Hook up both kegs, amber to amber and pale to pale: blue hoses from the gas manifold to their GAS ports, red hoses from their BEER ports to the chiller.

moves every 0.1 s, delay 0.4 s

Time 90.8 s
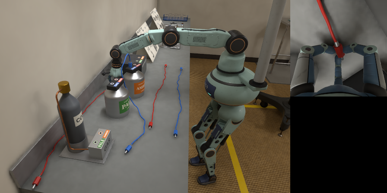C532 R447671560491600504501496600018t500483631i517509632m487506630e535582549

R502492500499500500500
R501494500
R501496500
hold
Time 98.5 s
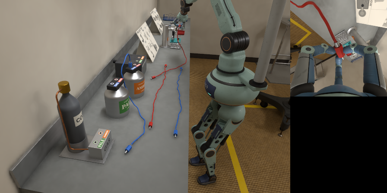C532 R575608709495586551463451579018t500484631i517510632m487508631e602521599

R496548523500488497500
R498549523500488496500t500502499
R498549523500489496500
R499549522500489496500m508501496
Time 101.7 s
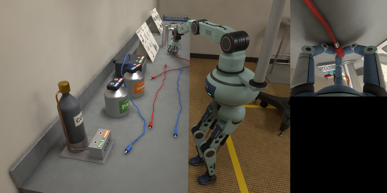C532 R567672737486589543421464550018t500484631i516510631m487508631e598589631

hold
hold
Rm509501495
hold
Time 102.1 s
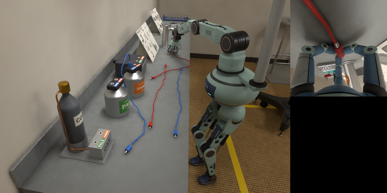C532 R567672737486589543421464550018t500484631i516510631m487508631e598589631

hold
hold
hold
hold
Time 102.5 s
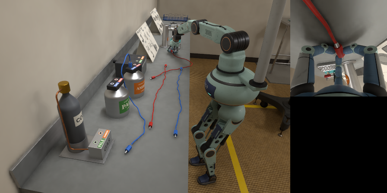C532 R567672737486589543421464550017t500484631i516510631m487508631e598589631

hold
hold
hold
hold
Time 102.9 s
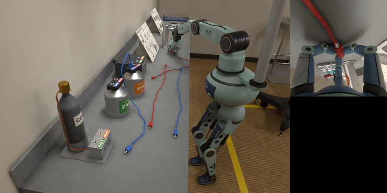C532 R567672737486589543421464550017t500484631i516510631m487507631e598589631

hold
hold
Ri489493493
hold
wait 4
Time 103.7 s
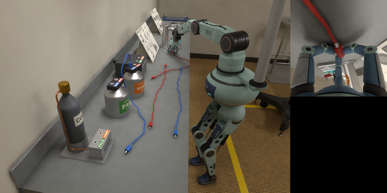C532 R567672737486589543421464550017t500484631i516510631m487507631e598589631

hold
hold
hold
hold
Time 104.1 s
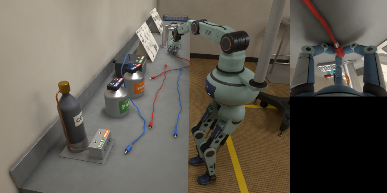C532 R567672737486589543421464550017t500484631i516510631m487507631e598589631

hold
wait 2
Ri488494493
Rm508501496
hold
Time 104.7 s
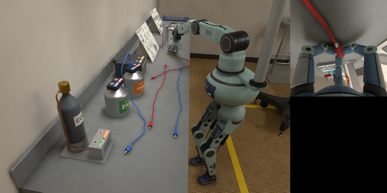C532 R567672737486589543421464550017t500484631i516510631m487507631e598589631

hold
hold
hold
hold
hold
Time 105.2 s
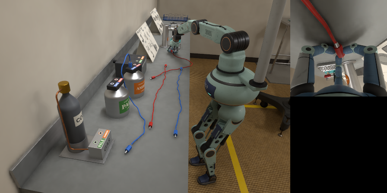C532 R567672737486589543421464550017t500484631i516510631m487507631e598589631

hold
hold
hold
hold
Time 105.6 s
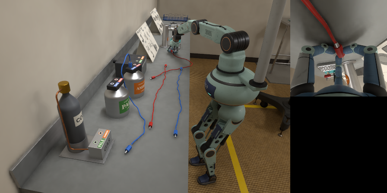C532 R567672737486589543421464550017t500484631i516510631m487507631e598589631

hold
hold
hold
hold
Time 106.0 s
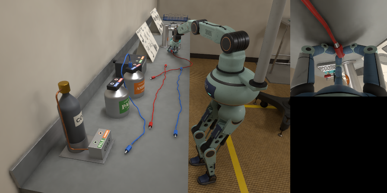C532 R567672737486589543421464550017t500484631i516510631m487507631e598589631

hold
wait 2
Ri488493492
hold
hold
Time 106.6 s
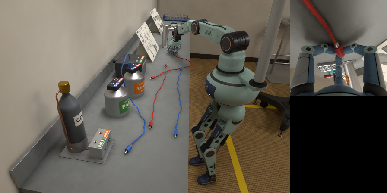C532 R567672737486589543421464550017t500484631i516510631m487507631e598589631

Ri493496496m505500498
R500499500t500501500i498499500m501500500
Rt500498500i501501500m499501500
R500498500t500496500i503502500m497502500
R500498500t500491501i507503499m492505499
R500497499t500490502i508504500m490506501
R500494499t500492501i506503500m493504501
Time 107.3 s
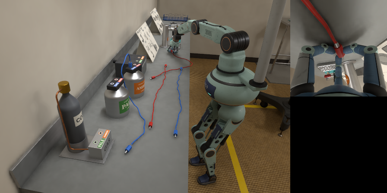C532 R567671737486589543421464550018t500484631i517510632m487507631e598589631

R501490498t500497501i501501501
R501484497i499499501m499501501
R501480497
R501477497
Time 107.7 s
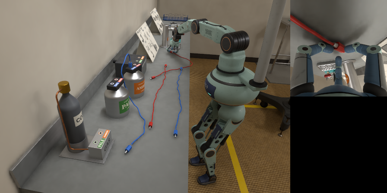C532 R567671737486589543421464550032t500476632i522513632m481511631e598588631

R502478497
R501487498
hold
R500500500
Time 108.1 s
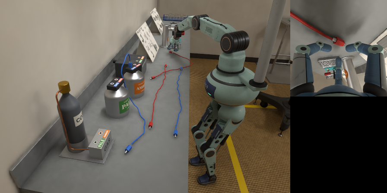C532 R567664736486589543421464550038t500473633i524514633m477513632e598580630

hold
R500498499t500506500i495497500m504497500
R499492496499500501500
R497485491498502502500m504497500
